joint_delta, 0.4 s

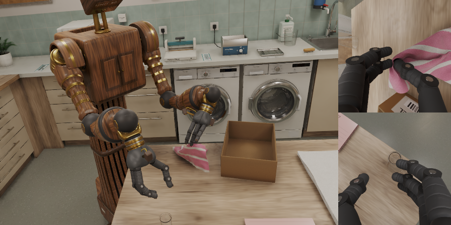R joints 50 7 69 4 -88 93, 798 -312 216, 52 -5 -85, -10 -99 0, 41, tips 0 -56 145, 23 12 147, 0 3 143, -23 11 147. L joints 29 -6 87 39 -104 -41, 613 35 133, 10 -68 -72, -51 59 -63, 0, tips 0 8 144, 23 -13 147, 0 -9 146, -23 -103 128. Torso joints 821. Camera 1355 -664 827, -69 55 -47, 65 75 -9

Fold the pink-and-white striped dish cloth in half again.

R500500501499500500499t500500500i500499500m500500500r500499500 L518515563579504538500t500496498i500500500m500507497r500500500
